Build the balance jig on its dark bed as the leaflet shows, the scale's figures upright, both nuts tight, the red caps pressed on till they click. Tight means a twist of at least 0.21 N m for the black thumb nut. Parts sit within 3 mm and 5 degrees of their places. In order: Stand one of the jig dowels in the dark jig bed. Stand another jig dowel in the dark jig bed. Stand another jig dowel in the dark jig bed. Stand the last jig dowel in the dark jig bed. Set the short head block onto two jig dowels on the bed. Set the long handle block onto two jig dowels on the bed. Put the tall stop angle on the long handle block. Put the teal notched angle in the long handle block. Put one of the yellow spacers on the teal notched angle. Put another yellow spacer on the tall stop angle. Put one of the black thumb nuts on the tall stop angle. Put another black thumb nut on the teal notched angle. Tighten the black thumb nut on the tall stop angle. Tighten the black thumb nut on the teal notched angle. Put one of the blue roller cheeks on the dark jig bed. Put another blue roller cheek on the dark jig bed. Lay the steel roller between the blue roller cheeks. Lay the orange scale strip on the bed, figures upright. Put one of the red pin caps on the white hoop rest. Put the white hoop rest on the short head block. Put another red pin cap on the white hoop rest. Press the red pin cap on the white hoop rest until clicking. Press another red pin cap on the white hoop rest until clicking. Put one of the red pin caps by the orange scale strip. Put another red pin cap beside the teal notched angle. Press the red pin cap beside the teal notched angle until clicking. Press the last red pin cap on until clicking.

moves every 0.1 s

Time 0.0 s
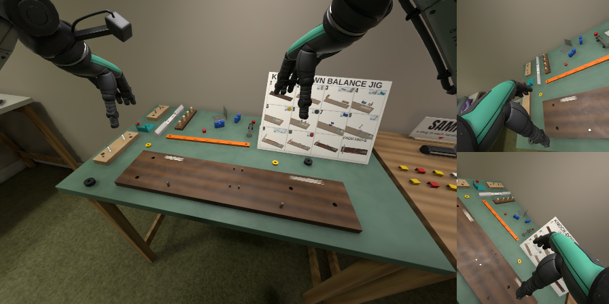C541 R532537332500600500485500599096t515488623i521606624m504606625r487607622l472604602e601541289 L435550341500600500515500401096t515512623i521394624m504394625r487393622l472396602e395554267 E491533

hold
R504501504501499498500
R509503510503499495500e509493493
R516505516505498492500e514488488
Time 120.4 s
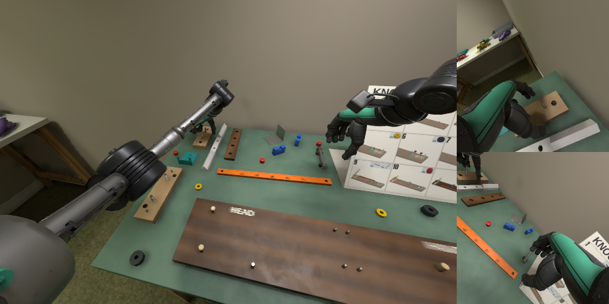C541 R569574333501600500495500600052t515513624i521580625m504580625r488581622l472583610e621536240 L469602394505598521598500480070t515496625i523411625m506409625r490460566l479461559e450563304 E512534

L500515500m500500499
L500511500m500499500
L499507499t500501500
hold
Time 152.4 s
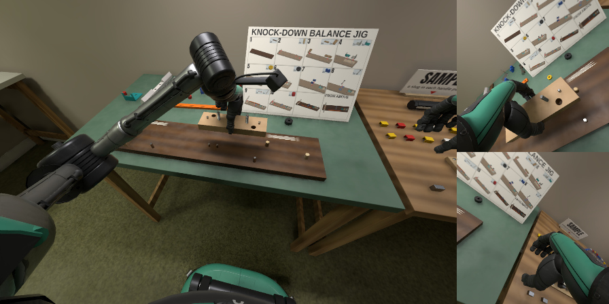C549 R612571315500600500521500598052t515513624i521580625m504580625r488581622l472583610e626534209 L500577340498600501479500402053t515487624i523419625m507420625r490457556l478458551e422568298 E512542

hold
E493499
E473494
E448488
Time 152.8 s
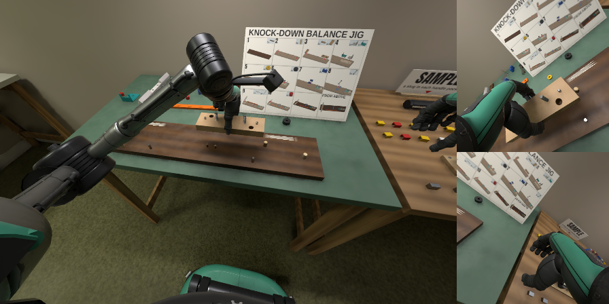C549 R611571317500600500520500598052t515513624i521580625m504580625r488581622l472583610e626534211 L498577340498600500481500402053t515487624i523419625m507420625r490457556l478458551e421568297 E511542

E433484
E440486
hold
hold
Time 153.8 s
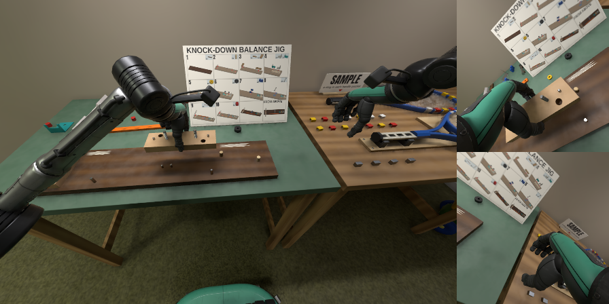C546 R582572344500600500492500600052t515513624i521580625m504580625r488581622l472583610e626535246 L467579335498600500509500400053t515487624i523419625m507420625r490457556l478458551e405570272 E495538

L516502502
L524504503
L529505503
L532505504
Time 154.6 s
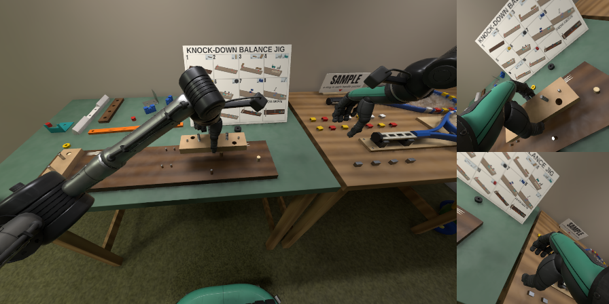C546 R582572344500600500492500600052t515513624i521580625m504580625r488581622l472583610e626535246 L489583338497600499509500400053t515487624i523419625m507419625r490457556l478458551e423571281 E495538

L535505505500499500500e524490512
L535506505e520482514
L533507504e517480513
L524511503e513490507
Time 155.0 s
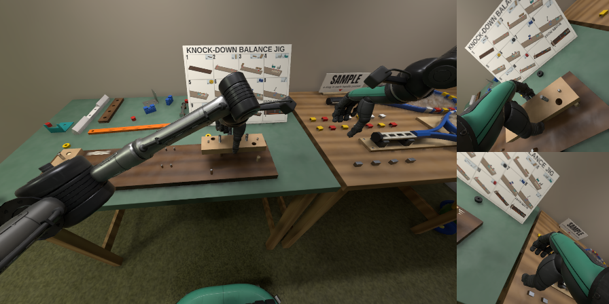C546 R582572344500600500492500600052t515513624i521580625m504580625r488581622l472583610e626535246 L505586340497600499510499400053t515487624i523419625m507420625r490457556l478458551e433565286 E495538

L515515502e508500501
L507516501
L502513500
L500508499
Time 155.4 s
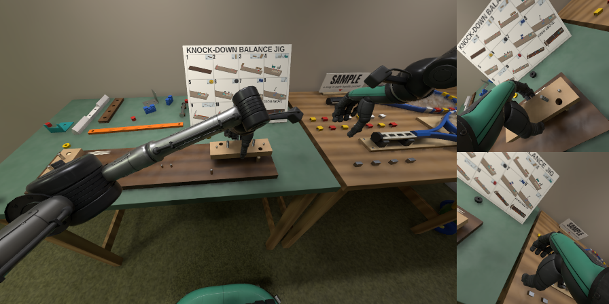C546 R582572344500600500492500600052t515513624i521580625m504580625r488581622l472583610e626535246 L509593341497600499510500400053t515487624i523419625m507419625r490457556l478458551e436566286 E495538

hold
hold
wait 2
L499500500
hold
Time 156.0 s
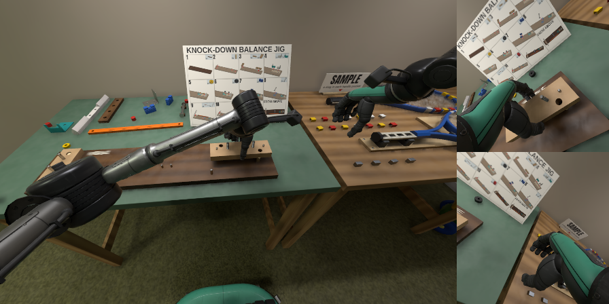C546 R582572344500600500492500600052t515513624i521580625m504580625r488581622l472583610e626535246 L509594341497600499510500400053t515487624i523419625m507419625r490457556l478458551e435566286 E495538

L500501499
L500502499499501500500
L500502499
L500502500
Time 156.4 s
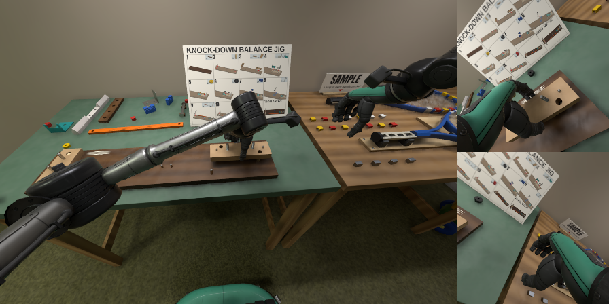C546 R582572344500600500492500600052t515513624i521580625m504580625r488581622l472583610e626535246 L509595341497600498509499400053t515487624i523419625m507419625r490457556l478458551e435567286 E495538

L500502500
L500502499
L499502499
L500502500
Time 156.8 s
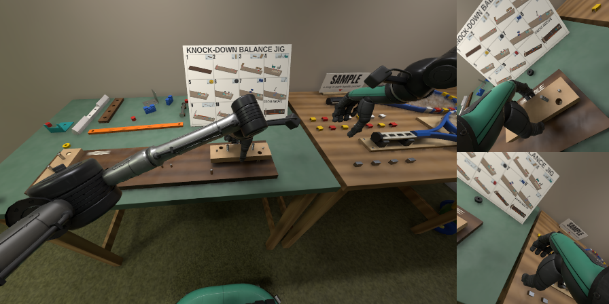C546 R582572344500600500492500600052t515513624i521580625m504580625r488581622l472583610e626535246 L509596341497600499509499400053t515487624i523419625m507420625r490457556l478458551e435567285 E495538

L500502500
hold
hold
L500500500
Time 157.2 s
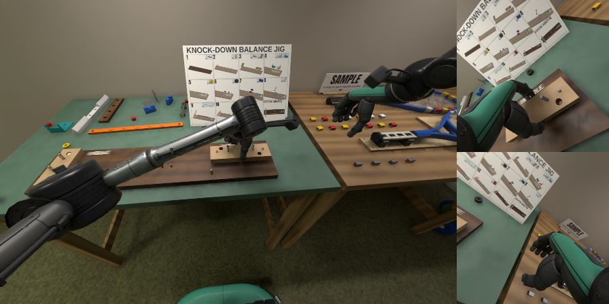C546 R582572344500600500492500600052t515513624i521580625m504580625r488581622l472583610e626535246 L509597341497600499509499400053t515487624i523419625m507419625r490457556l478458551e435568285 E495538

hold
Lt499482498i499508500
hold
L500499499
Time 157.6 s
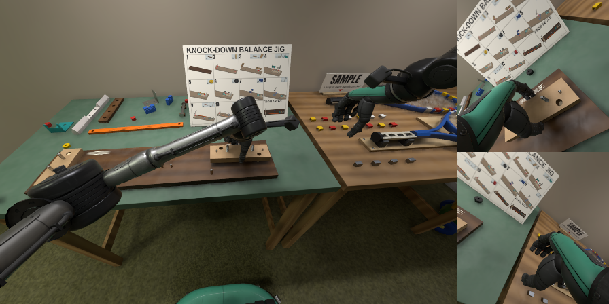C546 R582572344500600500492500600052t515513624i521580625m504580625r488581622l472583610e626535246 L509597341497600498509499400053t514487624i523419626m507419625r490457556l478458551e435568285 E495538

L500500499
L500501499
L500502500
L500503500t502482497m500510497
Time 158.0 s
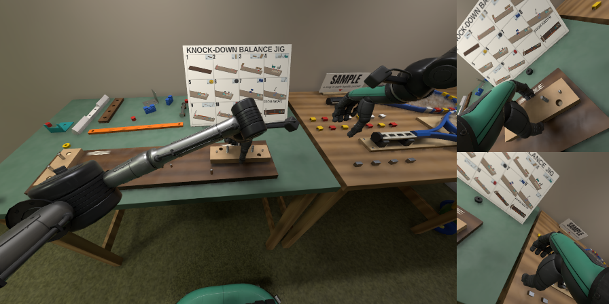C546 R582572344500600500492500600052t515513624i521580625m504580625r488581622l472583610e626535246 L509598341497600498509499400053t514487624i523420626m506419625r490457556l478458551e435568285 E495538

L499503500
L499503500
L500502500
L500502499
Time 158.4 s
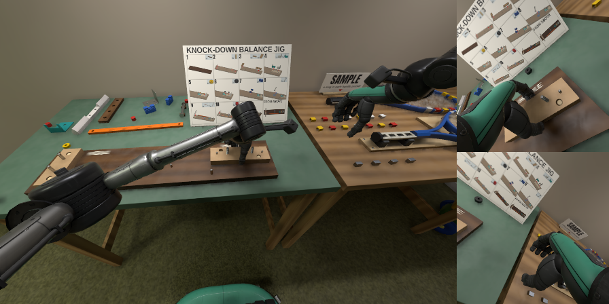C546 R582572344500600500492500600052t515513624i521580625m504580625r488581622l472583610e626535246 L509600341497600498509499400053t515487624i523419626m507420625r490457556l478458551e435569285 E495538

L500502499
hold
hold
Lt501481498i499509499
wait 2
L499500500t501490499i500504500m500505499
Lt500500499i500499500m500500501
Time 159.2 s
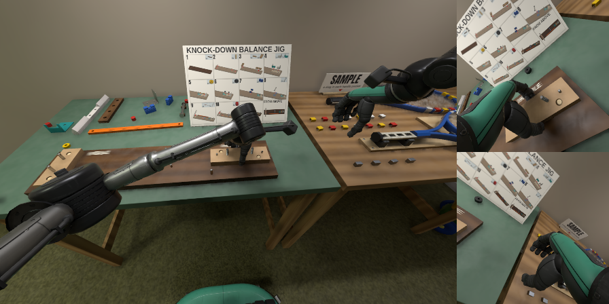C546 R582572344500600500492500600052t515513624i521580625m504580625r488581622l472583610e626535246 L509600341497600499509499400053t515488624i523420626m507420625r490457556l478458551e435569285 E495538

Lt500501500m500499500
Lt500501500i500498500m500498500
Lt500501500i500498500m500498499
Lt500502500i500497500m500497500
Lt500509500i500492500m500492500r500502503l500501503
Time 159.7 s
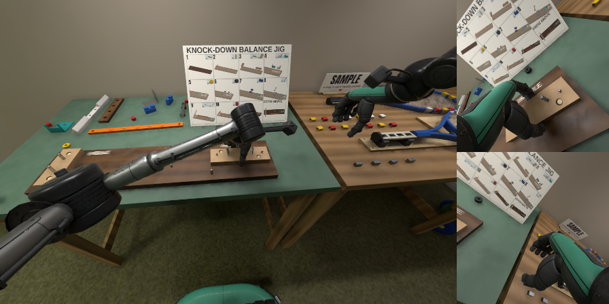C546 R582572344500600500492500600052t515513624i521580625m504580625r488581622l472583610e626535246 L509600341497600499509499400060t515491624i523416626m507416625r490457556l478458551e435569285 E495538

Lt500509500i500491500m500491501r501503504
Lr500502506l501502506
Li501497500l500501503
Lr500500503l500500503
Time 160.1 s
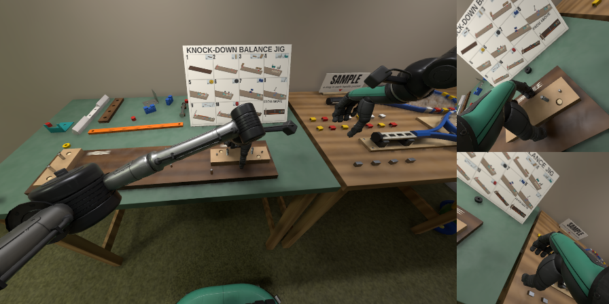C546 R582572344500600500492500600052t515513624i521580625m504580625r488581622l472583610e626535246 L509600341497600498509499400076t515499624i524408626m507408626r490460562l478460556e435569285 E495538

Lr500500502l500500502
Lr500500502
Lr500500502
Lr500500502l501500501
Lr500500502
Lm499499500
L501494500l500501501
L501484500
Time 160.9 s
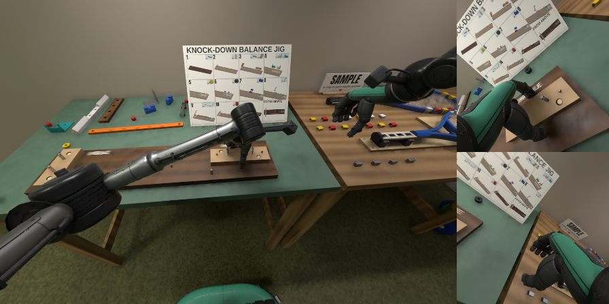C546 R582572344500600500492500600052t515513624i521580625m504580625r488581622l472583610e626535246 L509600341497600498509499400077t515500624i524408626m506407626r490460566l479460559e435569285 E495538

L499474500t500499500
L496467501501499499500e497483507
L486468501t500497501i500499500m500501500e485476508
L472475500t500493501i500502500m500503500r500500499l500500499e471476504
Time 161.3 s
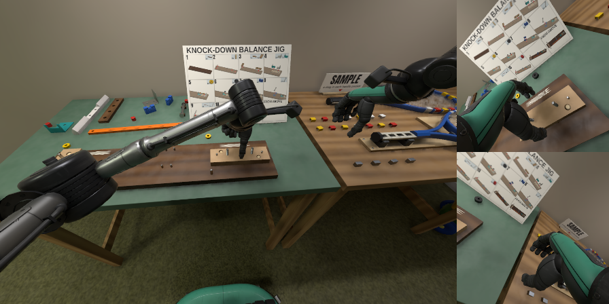C546 R582572344500600500492500600052t515513624i521580625m504580625r488581622l472583610e626535246 L508589341498600500510500400076t515499624i524408626m506407626r490460566l479461559e432562287 E495538

L461485499t500497500i500503500r501500500l501500500e463486496
L456489498t500494500i500502500r500500499e462494490
L455492498t500501500m500502500r500500501l500500501
L456493498t500499500r499500500
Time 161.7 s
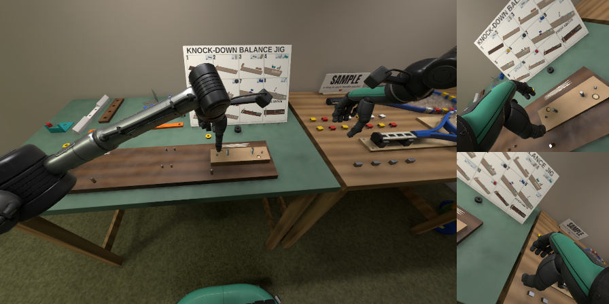C546 R582572344500600500492500600052t515513624i521580625m504580625r488581622l472583610e626535246 L490582341498600500510500400068t515493625i524410626m506410626r490460566l479461559e417559284 E495538

L456493499t500493500i499504500m500505500r500500499l500500499
L456492499500500499500t500499500i500503500m500502500r500499500l501500500
L456492499t500499500i500503500m500503500r500500501l501500500
L456492500t500501500i500499500r500500501l500500501e469493479
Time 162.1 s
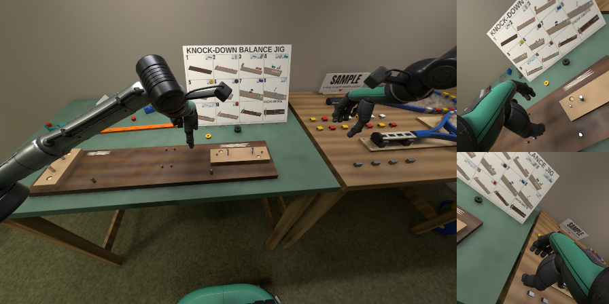C546 R582572344500600500492500600052t515513624i521580625m504580625r488581622l472583610e626535246 L471579340500600500510500400063t515491625i524413626m506414626r490459566l479461559e402558276 E495538

L456492500t500493500i500502500m500504500r500500499l500500499e470491478
L456492499500500500500t500499500i500503500m500502500r500500499l499500500
L456493499t500498500m500503500
L456493499i500504500r500500501l500500501
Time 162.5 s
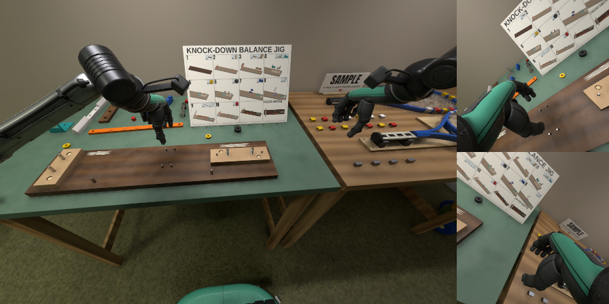C546 R582572344500600500492500600052t515513624i521580625m504580625r488581622l472583610e626535246 L452576340500600500510500400057t515488625i524415626m506417626r490460566l478461559e390555265 E495538

L458492499t500501500i500499500m501501500
L463493499500500499500t500494499i500502499m500503499r500500499l501500499
L470494500t500499500i500502500m500502500r500500499l501500500
L477496500t500497500i500502500m500503500
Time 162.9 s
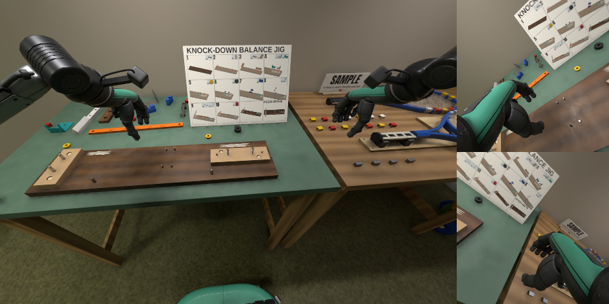C546 R582572344500600500492500600052t515513624i521580625m504580625r488581622l472583610e626535246 L437573339501600500509500400052t515485624i524417625m506419625r490460565l479461559e383553256 E495538

L485498499t500501500i500502500m501500500r500500501
Lt500501500i500502500
Lm500499500
hold
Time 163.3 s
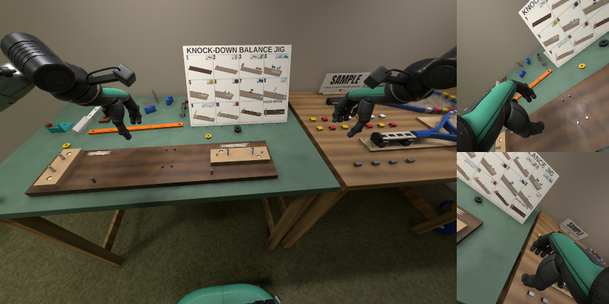C546 R582572344500600500492500600052t515513624i521580625m504580625r488581622l472583610e626535246 L433573339501600500510500400052t515486625i524420625m507420625r490460566l479461560e381552253 E495538

hold
R493498496
R486495492
R478492489
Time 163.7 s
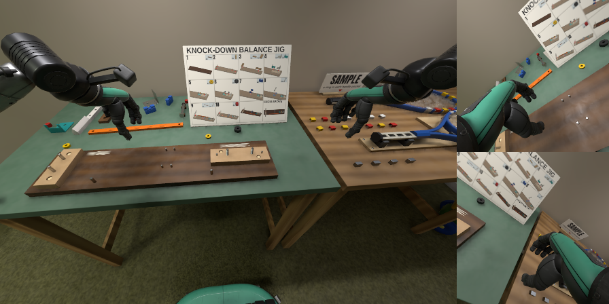C546 R579572342500600500492500600052t515513624i521580625m504580625r488581622l472583610e626535246 L433573339501600500510500400052t515487625i524420626m506419625r490460566l479461560e381552254 E495538

R472491486 L499499500
R469491485
R469490485
R470490485 L500500500
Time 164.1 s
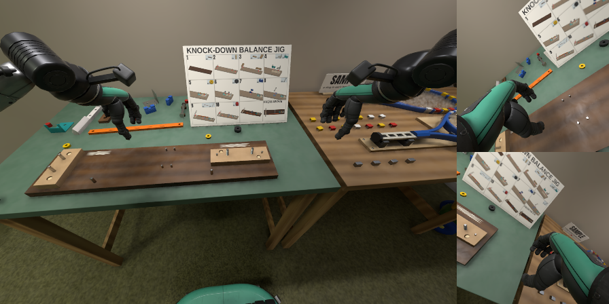C546 R567568336500600501492499600052t515513624i521580625m504580625r488581622l472583610e625535249 L433573339501600500510500400052t515487625i524420626m506419625r490460566l479461560e381552254 E495538

R471491485
R477493488
R484495492
R492497496
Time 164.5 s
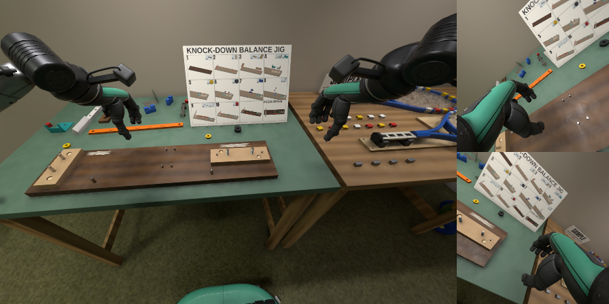C546 R557565331500600501492499600052t515513624i521580625m504580625r488581622l472583610e624534253 L433573339501600500510500400052t515487625i524420626m506419625r490460566l479461560e381552254 E495538

hold
hold
hold
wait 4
R500500500 B501501500
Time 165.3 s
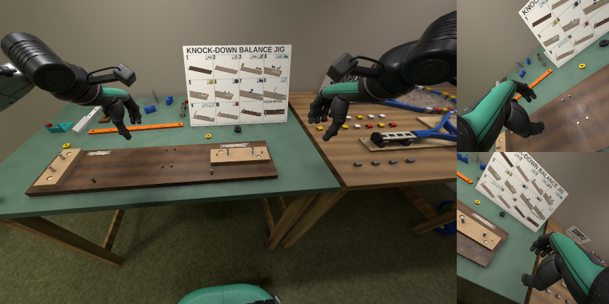C546 R556564331500600500492500600052t515513624i521580625m504580625r488581622l472583610e624534253 L433573339501600500510500400052t515487625i524420626m506419625r490460566l479461560e381552254 E495538

B506504500
R500500501 B512509500
B518514500
B523518500
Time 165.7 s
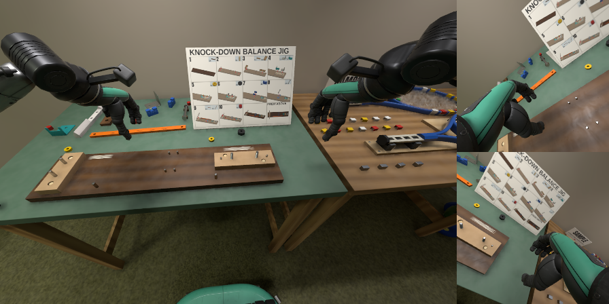C546 R556565331500600500492499600052t515513624i521580625m504580625r488581622l472583610e625534253 L433573339500600500510500400052t515487625i524420626m506419625r490460566l479461560e382552253 E495538

B529522500
B533526500
B536529500
B539531500
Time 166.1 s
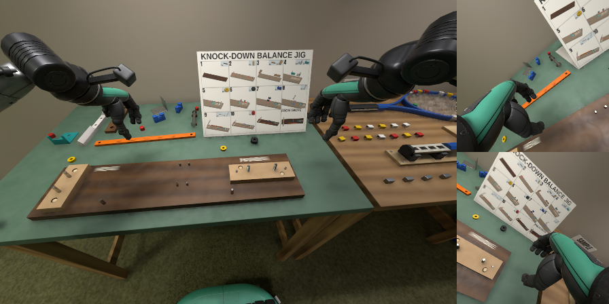C546 R556565331500600500492500600052t515513624i521580625m504580625r488581622l472583610e625534252 L433573339500600500510500400052t515487625i524420626m506419625r490460566l479461560e383552252 E495538

B541532500
B541532500
B541531500
B540531499
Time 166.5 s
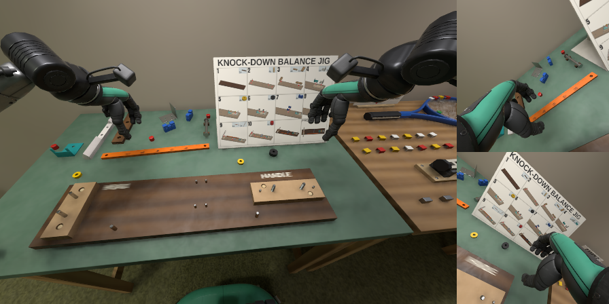C546 R556565331500600500492500600052t515513624i521580625m504580625r488581622l472583610e624534253 L433573339501600500510500400052t515487625i524420626m506419625r490460566l479461560e381552253 E495538

B537529499
B533526500
B529523501
B525519500
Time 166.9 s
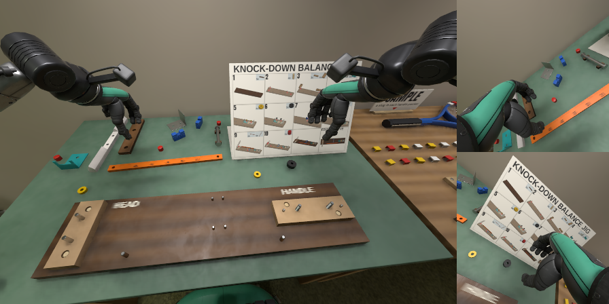C546 R557565331500600500492500600052t515513624i521580625m504580625r488581622l472583610e625534252 L433573339501600500510500400052t515487625i524420626m506419625r490460566l479461560e383552252 E495538

B519515500
B513510500
hold
hold
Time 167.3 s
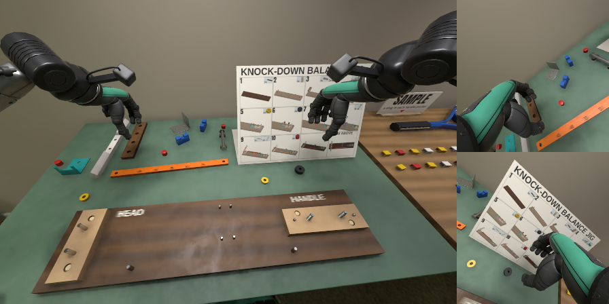C546 R557565331500600500492500600052t515513624i521580625m504580625r488581622l472583610e624534253 L433573339501600500510500400052t515487625i524420626m506419625r490460566l479461560e382552253 E495538

hold
hold
hold
hold
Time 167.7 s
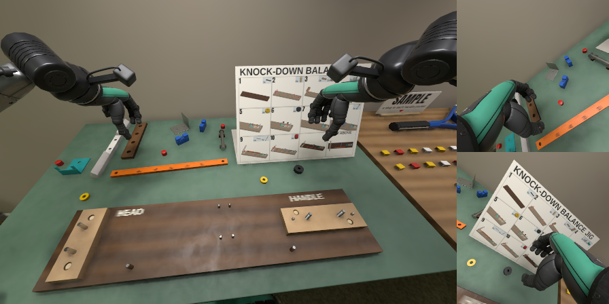C546 R556565331500600500492500600052t515513624i521580625m504580625r488581622l472583610e624534253 L433573339501600500510500400052t515487625i524420626m506419625r490460566l479461560e381552253 E495538

E511497
E534491
E556485
E561483
